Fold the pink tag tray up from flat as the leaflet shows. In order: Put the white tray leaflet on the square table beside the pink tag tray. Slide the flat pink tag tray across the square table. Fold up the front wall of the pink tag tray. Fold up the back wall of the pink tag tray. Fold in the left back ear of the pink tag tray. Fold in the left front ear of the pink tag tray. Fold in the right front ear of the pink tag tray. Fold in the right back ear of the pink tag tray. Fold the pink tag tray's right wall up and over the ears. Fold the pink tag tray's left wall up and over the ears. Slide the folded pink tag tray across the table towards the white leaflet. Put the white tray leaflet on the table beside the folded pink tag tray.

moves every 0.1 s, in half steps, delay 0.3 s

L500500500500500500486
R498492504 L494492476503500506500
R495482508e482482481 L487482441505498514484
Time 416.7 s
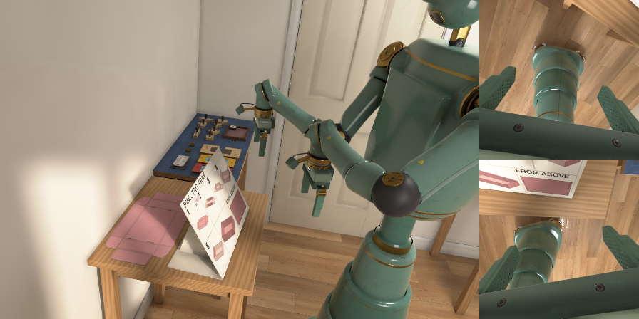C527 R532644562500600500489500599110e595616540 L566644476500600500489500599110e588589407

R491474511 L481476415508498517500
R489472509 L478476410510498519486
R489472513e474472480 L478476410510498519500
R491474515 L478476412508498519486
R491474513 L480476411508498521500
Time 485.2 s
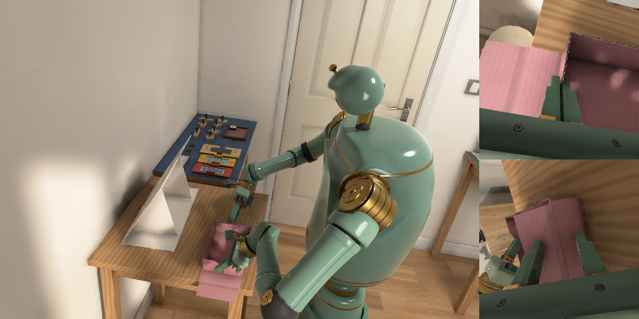C527 R511709529464571439511568572043e587664605 L502717479437577509515501599001e540669402

R499514498540500494500
R500514500538500495497
R499514503539502503500
R498514505536504512494
R498514505535506519500
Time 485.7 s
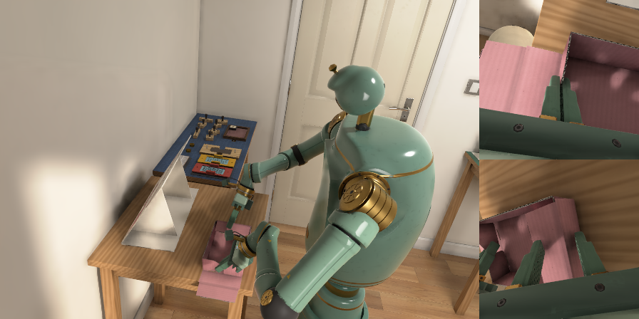C527 R510712527469589467514539591039e575666597 L502717479436577509515501599001e540669402

R496516508534506524491
R497514510531504527500
R497512510525502529494
R497508510519502534500
R495502508515502537500
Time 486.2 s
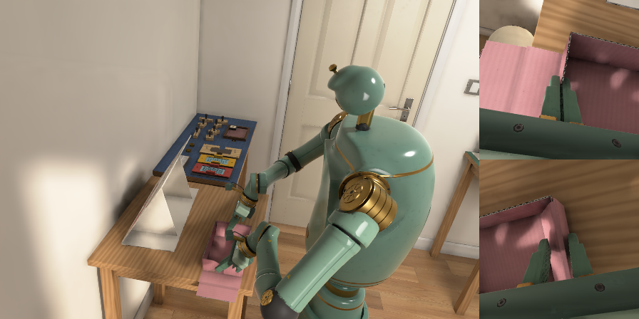C527 R509715529454589498515510598024e574671590 L502717479436577509515501599001e540669402

R495502508512500538500
R494502506508500535489
R496498506504500522500
R498498501503500508497 L502506499
R498494501
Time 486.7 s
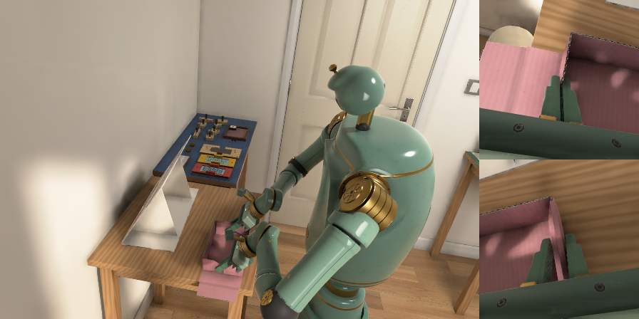C527 R508716530428569510515501599013e580675589 L502717479436577509515501599001e540669402

R498492501500502500500
hold
R498496501500502500508
hold
hold
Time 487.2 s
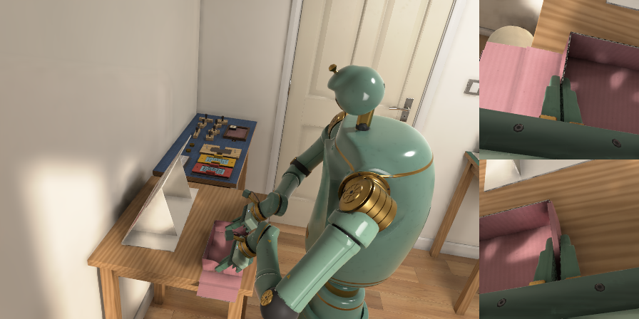C527 R508715531424564511515500599006e581675589 L502717479436577509515500599001e540669402

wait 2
R500508500
R500514500
R500518500
R500522500
R500524500
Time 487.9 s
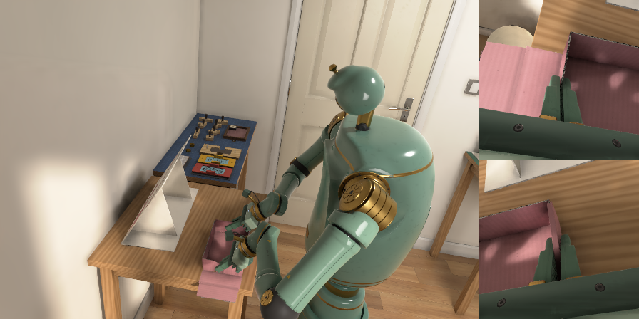C527 R508715531424564511515500599007e581675589 L502717479436576509515501599001e540669402

R500522500499502498500
hold
hold
R500514500
hold
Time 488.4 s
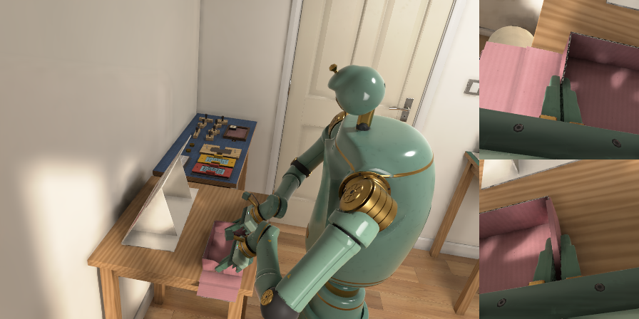C527 R508717531424564511515500599007e581675589 L502717479436576509515501599001e540669402

R500512500500502500490 L502506499497500499529
R500510500e496498499
R500508500 L500496500501500497500
L506476498506500487500e489484487
L509456495512498474494e483472476
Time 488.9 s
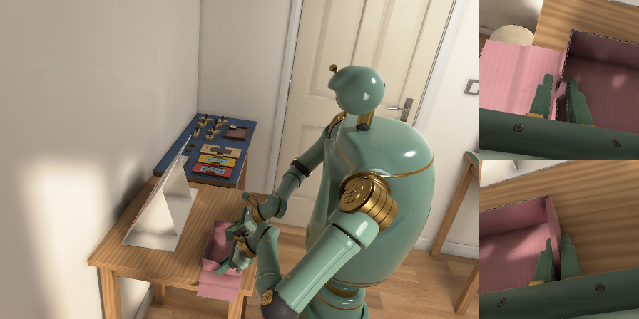C527 R508718531425565511515500599006e581675589 L502718479437577508515502599030e540669403

L511440494521500469500e485464463
L509438490527502473496e492460448
L502464476530504478500
L495492463532504482496
L491506457532506484500
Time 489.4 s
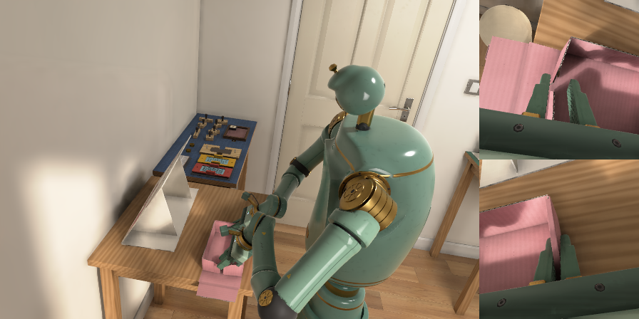C527 R508718531425565511515500599006e580675589 L504707478452586520514485598020e537662395

L492508454531506487496
L489508453533506486500
L489508453533506486497
L489508453533508486500
L492508454531508487500
